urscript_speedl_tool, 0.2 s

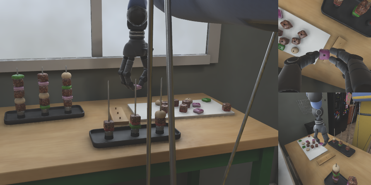R -8 274 1153, 0 100 1, -78 0 -62, 29, tips 0 -27 176, 15 25 178, -15 25 178. Camera 414, 0 26 97, 100 -2 0

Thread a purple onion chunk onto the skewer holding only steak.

speedl(in_tool([0.106, 0.200, -0.142, -0.02, -0.02, 0.34]), a=5)
rq_move(230)
set_thumb([0.000, 0.000, 0.000])
set_index([0.000, 0.000, 0.000])
set_middle([0.000, 0.000, 0.000])
